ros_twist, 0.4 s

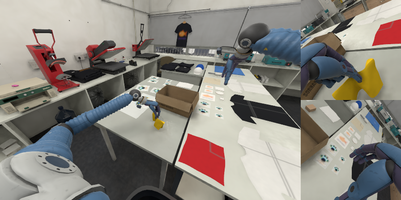R 781 -61 429, 0 0 -100, 100 0 0, 116, tips 15 -27 139, 23 111 142, 6 111 142, -11 112 137. L 606 292 118, -6 -34 -94, -68 70 -22, 0, tips 16 -37 144, 15 -50 144, 6 -36 68, -9 -36 58. Camera 80 47 648, 73 41 -54, 49 -87 -1

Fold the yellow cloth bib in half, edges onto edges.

right_twist: {linear: {x: 0.000, y: 0.000, z: 0.000}, angular: {x: 0.00, y: 0.00, z: 0.00}}
right_gripper: {position: 0.116}
right_thumb: {thumb_x: 0.000, thumb_y: 0.000, thumb_z: 0.000}
right_index: {index_x: 0.000, index_y: 0.000, index_z: 0.000}
right_middle: {middle_x: 0.000, middle_y: 0.000, middle_z: 0.000}
right_ring: {ring_x: 0.000, ring_y: 0.000, ring_z: 0.000}
left_twist: {linear: {x: 0.000, y: -0.015, z: -0.020}, angular: {x: 0.22, y: -0.40, z: -0.42}}
left_gripper: {position: 0.000}
left_thumb: {thumb_x: 0.000, thumb_y: 0.000, thumb_z: 0.000}
left_index: {index_x: 0.000, index_y: 0.000, index_z: 0.000}
left_middle: {middle_x: 0.000, middle_y: 0.000, middle_z: 0.000}
left_ring: {ring_x: 0.000, ring_y: 0.000, ring_z: 0.000}
